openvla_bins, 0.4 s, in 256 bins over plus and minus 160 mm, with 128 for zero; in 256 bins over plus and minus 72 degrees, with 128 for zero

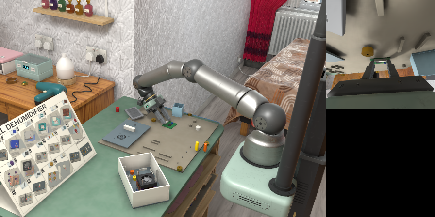R 13 57 1778, 56 83 1, 54 -37 75, 35. Base. Camera 921, 5 -88 -47

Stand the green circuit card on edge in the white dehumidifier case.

129 108 117 128 128 128 61 128 128 128
